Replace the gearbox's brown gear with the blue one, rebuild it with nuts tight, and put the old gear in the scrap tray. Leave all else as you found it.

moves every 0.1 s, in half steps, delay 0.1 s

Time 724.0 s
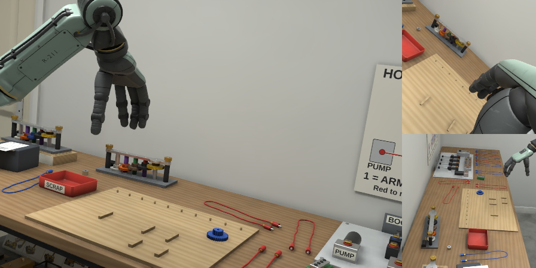C510 R457543493500600500532500595115t519487648i527625649m505626650r484626645e383537465

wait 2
Ri501500500m501500500r500488501
Ri502500500m502500500r500451492
Ri503500500m502500500r502430465
Rm502500500r503442438
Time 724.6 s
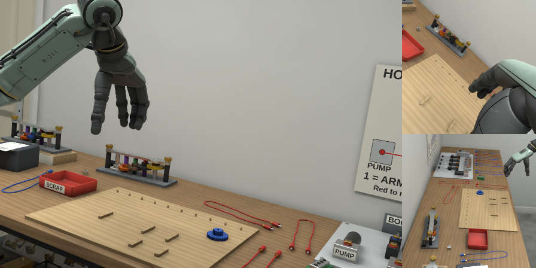C510 R457543493500600500532500595115t519487648i529625649m507626650r483590642e383537464

Rr503474446
hold
Rr500500492
hold
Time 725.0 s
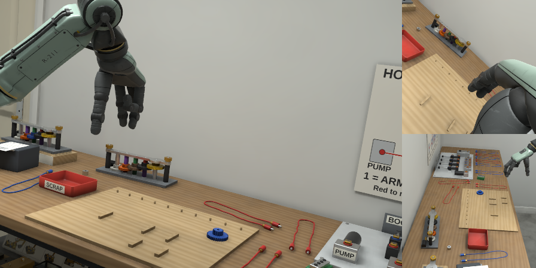C510 R457543493500600500532500595115t519487647i530625649m508626650r486548581e383537464

hold
hold
Re503504500
hold
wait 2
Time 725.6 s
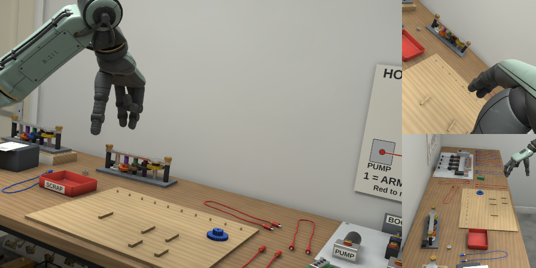C510 R457543493500600500532500595115t519487647i530625649m508626650r486548580e383538464

R499502504i500499500
R497504521t500504501i500494501m500496500
R495506543t500507501i500491501m500493500
R491510569t500509501i500489500m500490500
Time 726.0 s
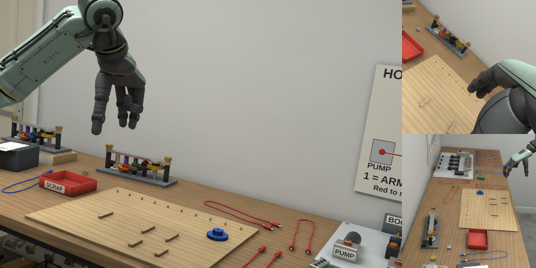C510 R456543496500600500532500595113t520489648i530620650m508623650r486548580e383538465

R486512589t500510500i500490500m500490500
R484512598t500510500i500490500m500489500
R486514599t500511500i500490500m500489500
R487514597t500511500i500489500m500489500
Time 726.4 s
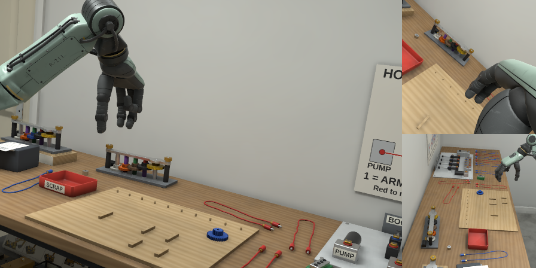C510 R454546516500600499532501595087t520502649i530606650m508610650r487548580e381539474

R487514597501498498500t500511500i500490500m500490500
R486514599t500511500i500490500m500490500
R486514599t500510500i500489500m500489500
R486512599t500510500i500489500m500489500
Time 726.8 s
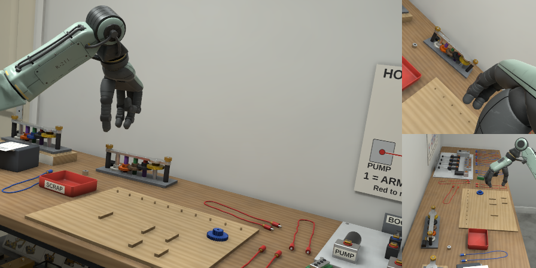C510 R451549538500600499532501595059t520516649i530593650m508596650r486548580e378539483

R486512599t500509500i500495500m500489500
R487512597t500508500i500496500m500495500
R487514597t500503500m500496500
R487514597t500503500
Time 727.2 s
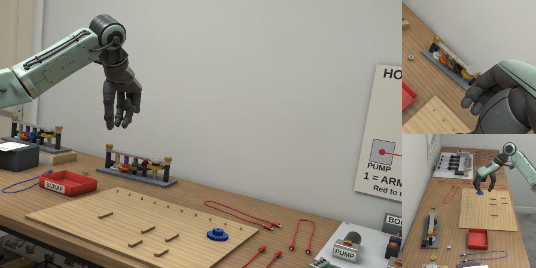C510 R448552560500600499531501595039t520527649i530584650m508585650r487548580e377537493

R487512597t500508498i500494499m500494499r500500498
R486512599t500501500i501500500m500499500r500500499
R486512599t500499500m500501500
R487514597501498498500r500500501
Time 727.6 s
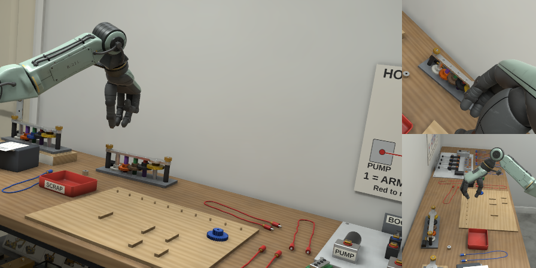C510 R444556582500600499531501595032t520531648i531582650m508581650r487548579e377533503

R487512597t500499500i500501500
R487512597
R487512597
R487512597
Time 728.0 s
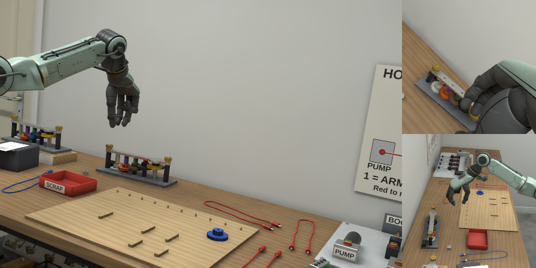C510 R441559604500600499531501595035t520529648i531583650m508583650r486548580e378526515

R487512597504500498500
R489512589
R491510577
R494506556
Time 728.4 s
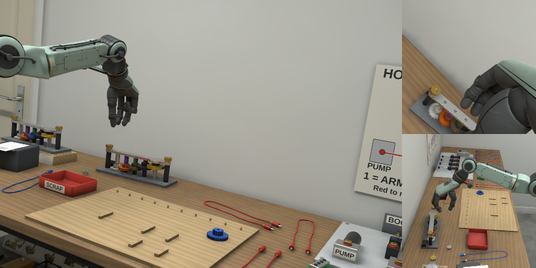C510 R438562624500600499530501595035t520529648i531583650m508583650r486548580e379515528

R497502534
R501500514
hold
R501500498
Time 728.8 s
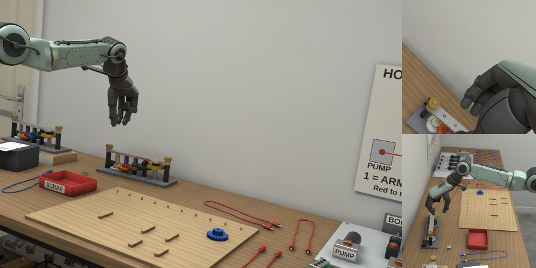C510 R438562631500600500530500595035t520529648i531583650m508583650r486548580e379508534

hold
B501500499
B506500491
B515500477
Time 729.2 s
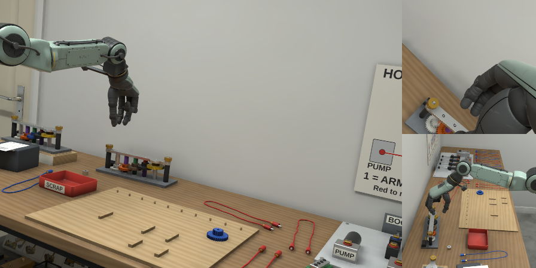C510 R438562631500600500531500595035t520529648i531583650m508583650r486548580e379508534

R504502501 B525499463
B532499454
R508506503 B534499452
R503502500 B531499455
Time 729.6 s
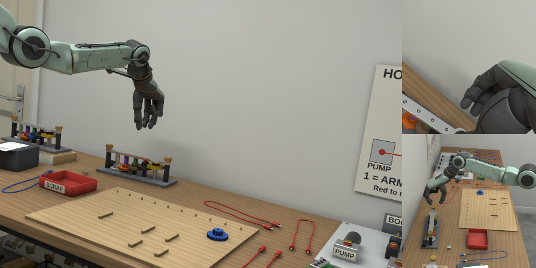C510 R464563627501600500542499591035t520529648i531583650m508583650r486548580e392509536

B524499463
B515500478
R494494499
R492496502
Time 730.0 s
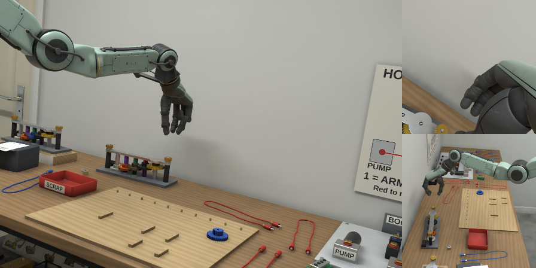C510 R484563620500600500550500587035t520529648i531583650m508583650r486548580e405508537

hold
hold
hold
hold
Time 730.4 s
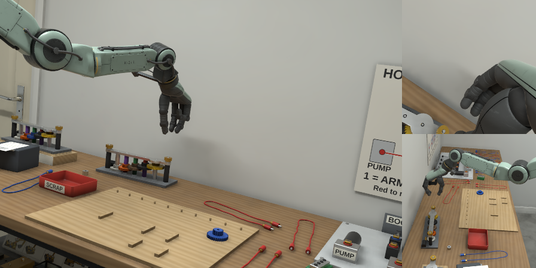C510 R482562621500600500550499587035t520529648i531583650m508583650r486548580e405509538

hold
hold
hold
hold
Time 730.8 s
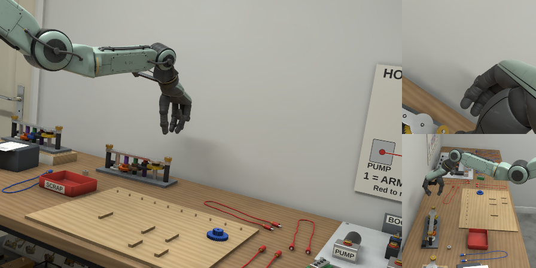C510 R482562621500600500550500587035t520529648i531583650m508583650r486548580e405509538

Re500506500
Re500514500
R500498500e502518501
Re502520501
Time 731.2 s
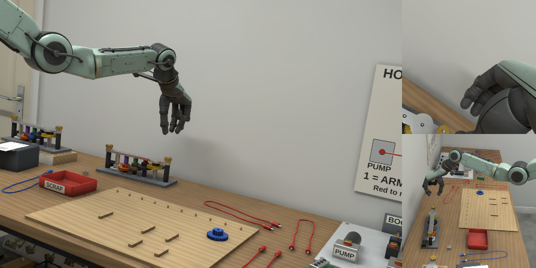C510 R483563621500600500550500587035t520529648i531583650m508583650r486548580e405510538

Re502522501
Re502526501
Re504528502
Re504530505
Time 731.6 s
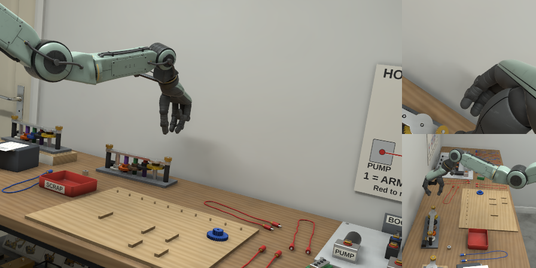C510 R483562621501600500550499587035t520529648i531583650m508583650r486548580e405515538

Re504530505
Re504530505
Re506528506
Re506528506
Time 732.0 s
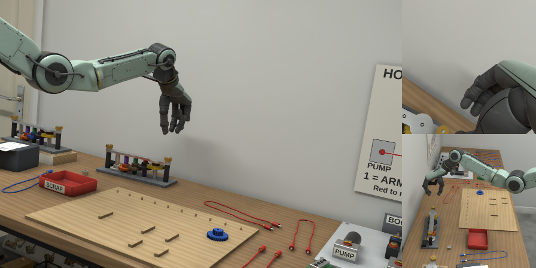C510 R483562621501600500550499587035t520529648i531583650m508583650r486548580e406523539

Re506528506
Re506526506
Re506524506
Re506520506
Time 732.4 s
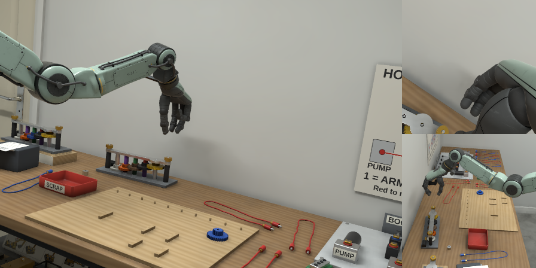C510 R483562621501600500550499587035t520529648i531583650m508583650r486548580e407529540

Re504518505
Re504514502
R500502500e504512502
Re504508502
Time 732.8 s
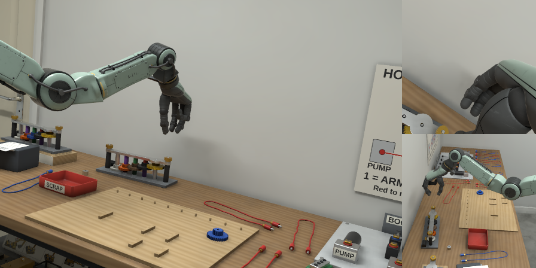C510 R483562621501600500550499587035t520529648i531583650m508583650r486548580e408533541

hold
hold
hold
hold
R499508502500514500500
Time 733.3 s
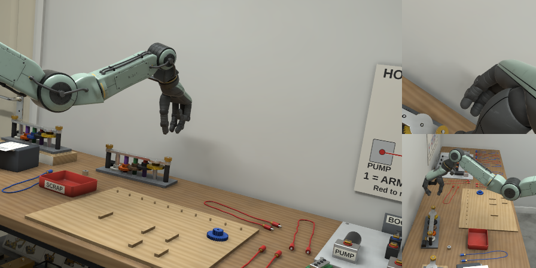C510 R483562621500600500550500587035t520529648i531583650m508583650r486548580e409534541

R501516503500530500500
R500526504500548500500
R500532504500560500500
R500536504498566499500
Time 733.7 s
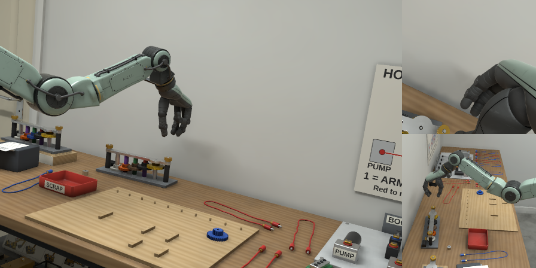C510 R483566621500600501568500574035t520529648i531583650m508583650r486548580e405538542

R503534504498568499500
R501536503498568499500
R500536504498566499500
R498532504499562497500
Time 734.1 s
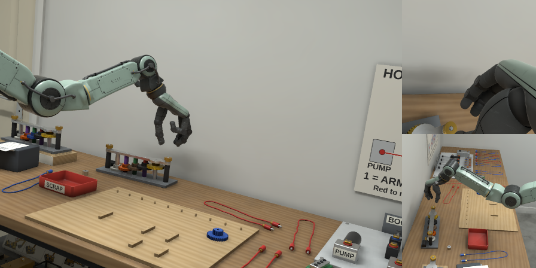C510 R483574622499600500595501531035t520529648i531583650m508583650r486548580e399539548

R500528500499554497500
R500520500498540499500
R500512500498526499500
R500506500498512499500
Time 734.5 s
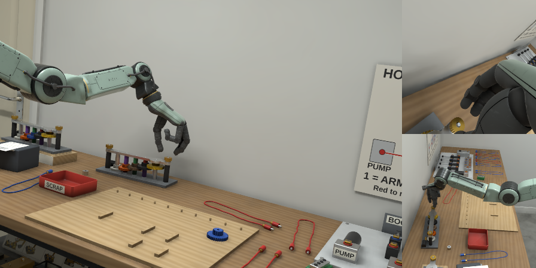C510 R483580623500600500600500491035t520529648i531583650m508583650r486548580e398530555

hold
hold
R500514500
R500528500
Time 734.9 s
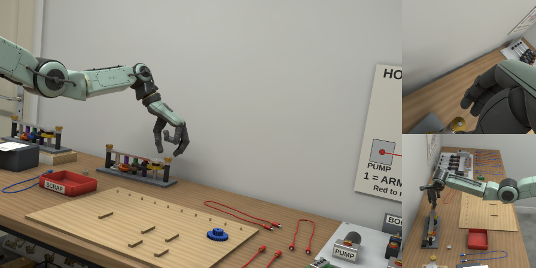C510 R483581623500600500599500485035t520529648i531583650m508583650r486548580e398528556

R498528499
R498520499
R500512500
hold
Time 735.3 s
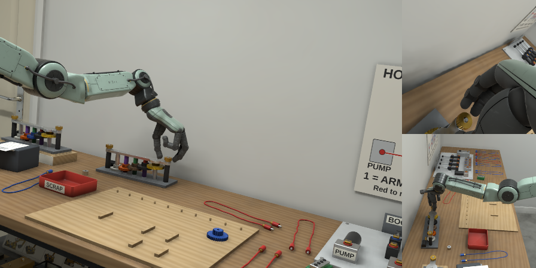C510 R483586623500600500599500485035t520529648i531583650m508583650r486548580e398528556

hold
Rt500501500i500498500m500498500
R500500500502498501500t500505500i500495500m500495500
R500500500502496501500i500495500
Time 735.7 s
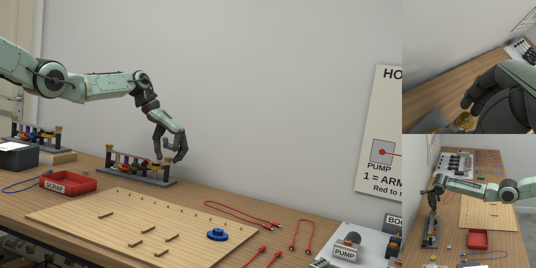C510 R483587623500600500599500486034t520530648i531582650m508582650r486548580e398528556

R500500500500494500500t500504500i500495500m500495500
R500498500500492500500t500503500i500495500m500495500
R500498500500490500500t500503500i500495500m500495500
R500502500500480500500t500503500i500494500m500495500
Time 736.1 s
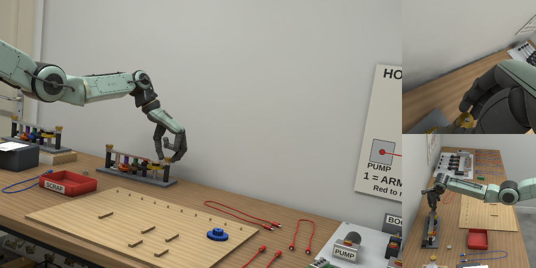C510 R483586623500600500600500491022t520535648i531576650m508575650r486548580e397531555

R498502499500466500500t500504500i500494500m500499500
R498500499500452500500t500499500i500499500m500499500
R500500500500440500500t500508498i499495498m500495498r500500498
R500500500502436501500t501517495i498490496m500491496r500500496
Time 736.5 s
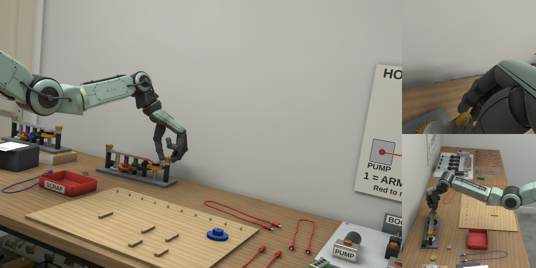C510 R483587622500600499598500521018t520536649i532573651m508574650r486548580e397539550

R498500499502436501500t502525492i497486495m500488495
R498500499502438501500i497487495r500500496
R500500500502440501500i497486495m499488495r500500497
R500500500502454501500r500500497
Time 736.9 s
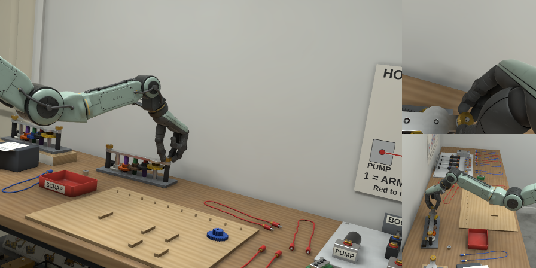C510 R483587622500600500577500564015t519539648i531572650m508572650r487548575e400544542

R500498500500478500500r500501497
hold
Rt502522493i498488496m500490496r500501497
Rt502520493i498489496m500491496r500501497
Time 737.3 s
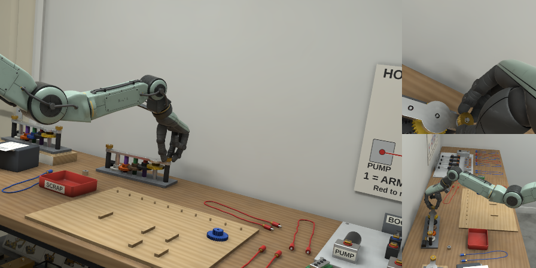C510 R483587622500600500566500575014t519538648i531572650m507571649r486549571e403543541

Rt501511497i499494498m500495498r500500499
Rt500501500i500499500m500499500r500499502
Rt500499500i499500500m500501500
Ri499501500
Rt500500499m500501499
Rt500499500i500501500
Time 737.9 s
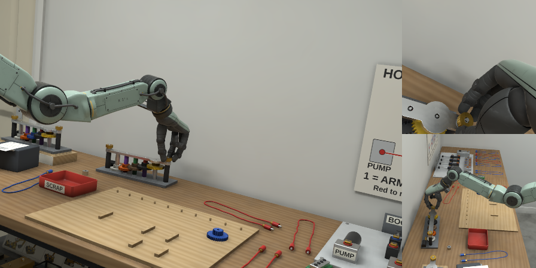C510 R483586622500600500566500575019t519536648i531574650m507574650r486549571e403543540

Rt500496500i500504500m500504500
Rt500494500i500508499m500508500r500500504
Rt500496500m501508500r500500506
Rt500499500i500503500m501503500r500500506
R509500500503500499500r500500504
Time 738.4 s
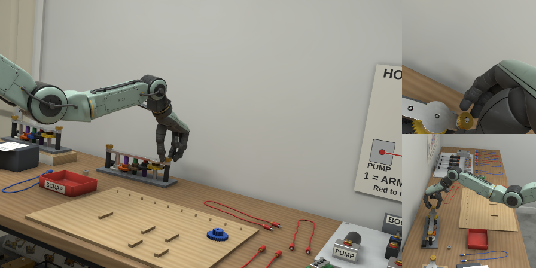C510 R483586622500600500566500575031t519531648i531581650m507581649r486548575e403543540

R526496503504502497500
R534492505505502496500
R533492511505502496500r500500501
R524498518505502496500t501504500
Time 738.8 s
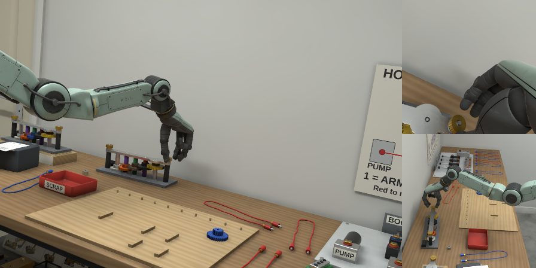C510 R488586623502600502566497575033t518528649i531581650m508581650r486548579e405539541

R514498524506502494500
R502498529506502494500t503507499
R494498531504504497500t505506499
R483500527t506505499
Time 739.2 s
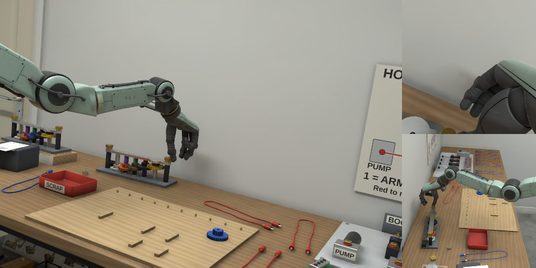C510 R492585627505600505567493574031t516530649i531581650m508581650r486548580e407535543

R474502518500502500500t506501500
R473502508500504500500t503498501
R474500497t501496501
R475500487500502500500t500495501
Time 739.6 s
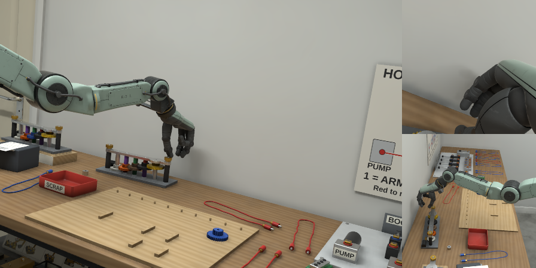C510 R488585631505600506569492572025t522537648i531581650m508581650r486548580e404536545

R483500477t499495501
R492502473500502500500t497494501
R505502471t495494501
R515502472499502502500t494494501
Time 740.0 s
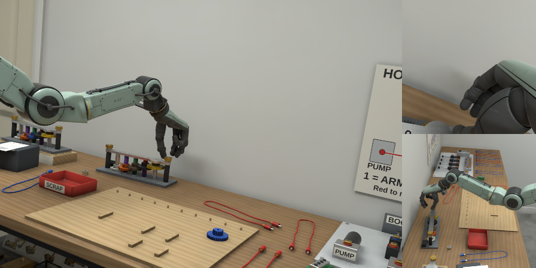C510 R484585628506600506570491571027t524535648i531581650m508581650r486548580e400545541

R526502478497504501500t492495501
R533502486t492499500
R534500500500502500500t493504499
R527498513t496507499
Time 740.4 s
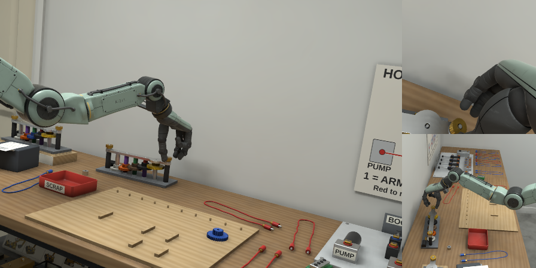C510 R488585623505600505572493569038t519524650i531581650m508581650r486548580e402544540

R518498521501502498500t500507499
R509498525t502506499
R496498528501502498500t503504499
R487498525500504500500t504503499
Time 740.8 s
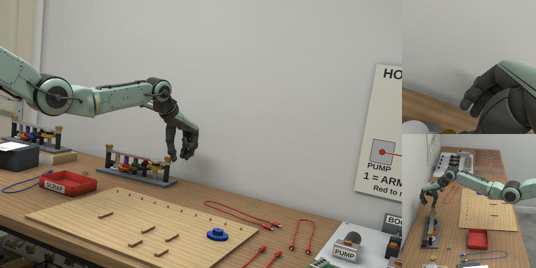C510 R492585627506600505573492568030t514531649i531581650m508581650r486548580e406536543

R479502518t506500500
R473500512500502500500t507498501
R468500501500502500500t507496502
R472502489500504500500t505494502
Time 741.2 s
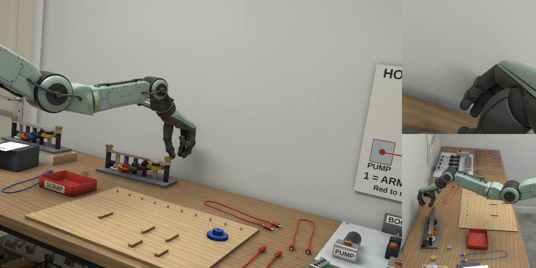C510 R489585631506600505574492567024t518537647i531581650m508581650r486548580e404536545

R480504478t503492502
R490506472500502500500t500490502
R501506469500502500500t497491502
R512504470499502502500t495491501
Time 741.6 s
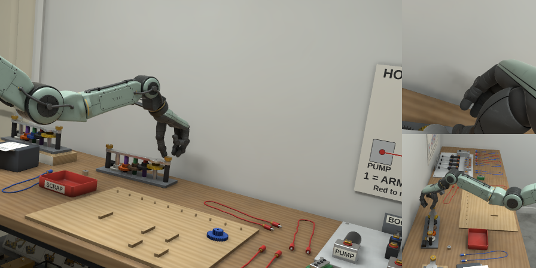C510 R484584628507600506575491566026t526535648i531581650m508581650r486548580e400544542

R522504476499504502500t493494501
R530504482t492498500
R533502493498502499500t492503499
R529500509t494507498
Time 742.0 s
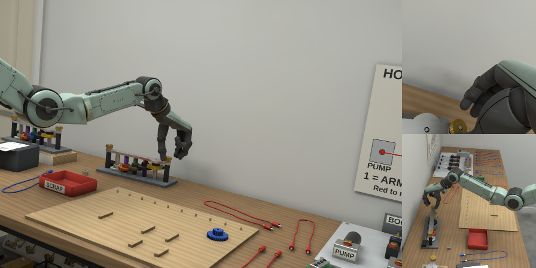C510 R488585623506600505577492564040t521522650i531581650m508581650r486548580e401545540

R521498520500502500500t498509498
R509498525t501508499
R499498527501502498500t504507500
R488500526501504498500t505504500
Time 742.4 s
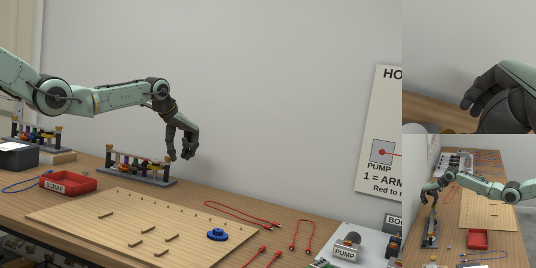C510 R493585626506600505577493563031t514530648i531581650m508581650r486548580e405536544

R480500521t506502500
R472502514500502500500t506499501
R470502502500504500500t504497501
R474502488t502495501
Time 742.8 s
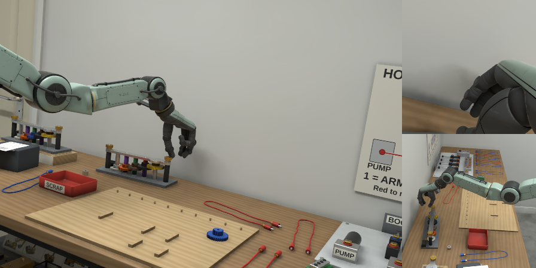C510 R489585631506600505578492562025t519537648i531581650m508581650r486548580e403536546

R479502480500502500500t501492502
R488502473t499491502
R499502470499502502500t496490502
R510502469499504502500t494491501
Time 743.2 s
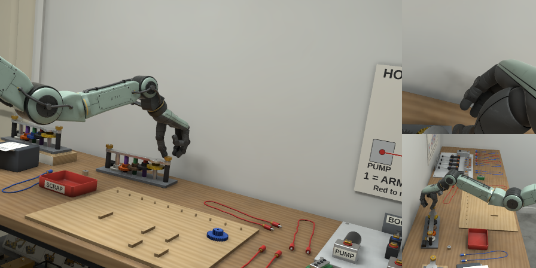C510 R484584628507600505580491560026t525536648i531581650m508581650r486548580e399544543

R522502473t492494500
R529500484t492499499
R532498495500502500500t494503499
R528498506t497507499
